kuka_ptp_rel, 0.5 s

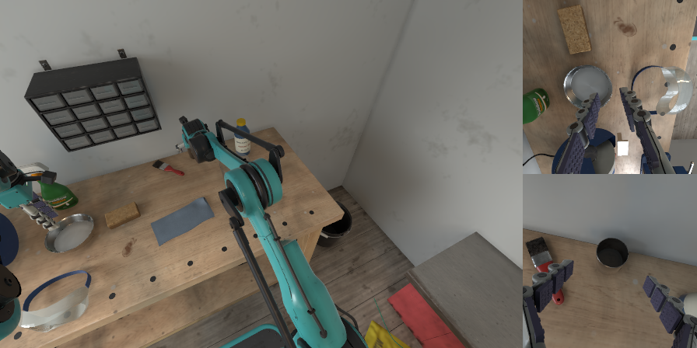R joints -6 57 111 -5 50 8, 896 -100 101, 64 0 -76, 0 -100 0, 108. L joints 17 35 100 0 90 -97, 630 360 202, 0 0 -100, -99 -17 0, 35. Torso joints 159. Camera 49 -32 786, 61 -29 -74, -42 -91 0

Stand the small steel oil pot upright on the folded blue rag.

R: PTP_REL {A1 0.33, A2 14.19, A3 -5.20, A4 0.27, A5 -0.05, A6 -0.43}
L: PTP_REL {A1 0.01, A2 -0.08, A3 0.01, A4 0.01, A5 -0.02, A6 -0.01}
